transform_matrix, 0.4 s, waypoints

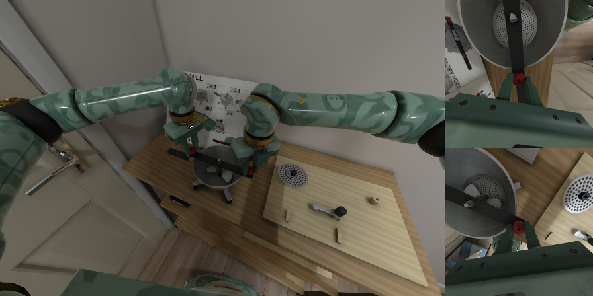R 420 -33 126, -1 0 -100, 40 -91 0, 24. L 476 164 127, -1 -1 -100, -83 56 0, 24. Base. Camera 153 12 493, 68 10 -73, 14 -99 0
right matrix: 0.915 0.404 -0.007 0.420 0.404 -0.915 -0.002 -0.033 -0.008 -0.001 -1.000 0.126; gripper: 0.024
left matrix: -0.560 -0.828 -0.006 0.476 -0.828 0.560 -0.013 0.164 0.014 -0.002 -1.000 0.127; gripper: 0.024
base: 0.000 0.000 0.000

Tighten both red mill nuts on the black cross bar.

right matrix: 0.890 -0.456 -0.008 0.421 -0.456 -0.890 -0.005 -0.033 -0.005 0.008 -1.000 0.125; gripper: 0.000
left matrix: -0.996 -0.089 0.005 0.476 -0.089 0.996 -0.015 0.164 -0.004 -0.015 -1.000 0.128; gripper: 0.000
